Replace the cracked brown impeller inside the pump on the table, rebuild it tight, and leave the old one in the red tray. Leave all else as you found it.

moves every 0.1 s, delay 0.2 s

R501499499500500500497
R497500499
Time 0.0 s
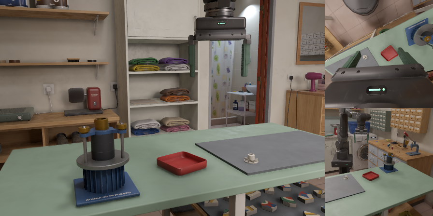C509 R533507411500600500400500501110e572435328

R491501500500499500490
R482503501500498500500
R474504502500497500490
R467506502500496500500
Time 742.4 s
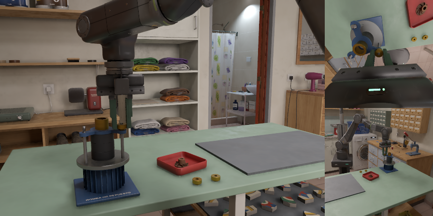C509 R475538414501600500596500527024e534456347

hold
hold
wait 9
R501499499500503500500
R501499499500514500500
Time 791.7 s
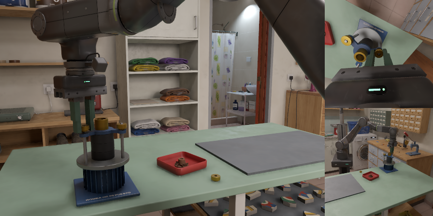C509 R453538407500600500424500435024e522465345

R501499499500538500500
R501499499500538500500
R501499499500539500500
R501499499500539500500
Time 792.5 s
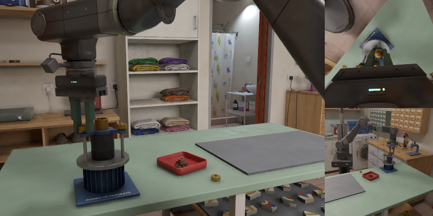C509 R454538407500600500412500547024e522465346

R501499499500538500500
R501499499500538500500
R501499499500539500500
R501499499500539500500
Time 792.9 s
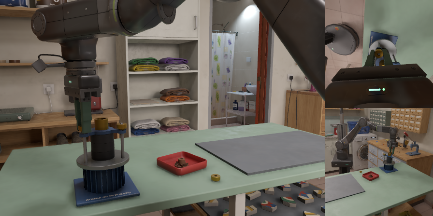C509 R454538407500600500454500589024e522465346

R501499499500535500500
R501499499500520500500
R501499499500506500500
hold
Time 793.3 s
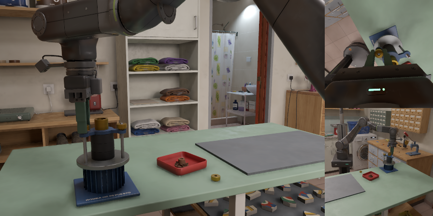C509 R454538407500600500500500600024e522465346

hold
R501499499500500500515
R501499499500500500514
hold
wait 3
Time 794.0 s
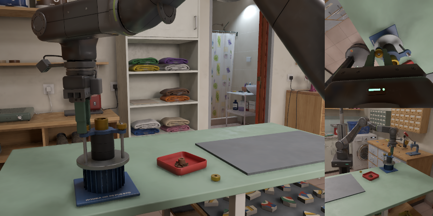C509 R454538407500600500500500600039e522465346

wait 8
R501499499500497500500
R501499499500486500500
R501499499500475500500
R501499499500471500500
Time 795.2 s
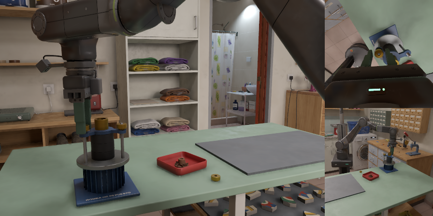C509 R454538407500600500499500600038e522465346

R501499499500470500500
R501499499500470500500
R501499499500470500500
R501499500500470500500
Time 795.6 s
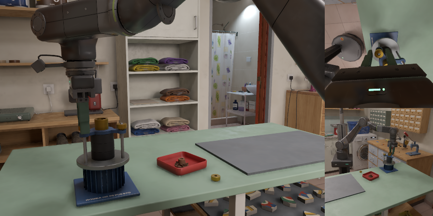C509 R454538407501600500458500591038e521465346

R501499500500470500500
R501499499500470500500
R501499499500470501500
R502499499500471501500
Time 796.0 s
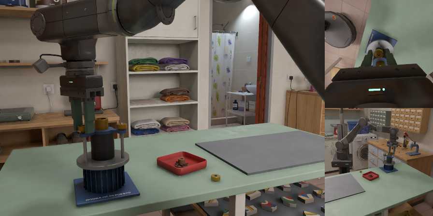C509 R454538407501600500421501562038e521465346

R502499499500471500500
R501499499500470500500
R500499499500470500500
R501499499500470500500
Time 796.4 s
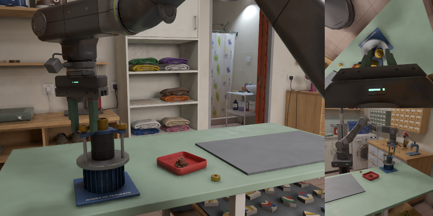C509 R454538407500600500401500515038e522465345

R501499499500470500500
R501499499500470500500
R501499499501470500500
R501499499501471500500
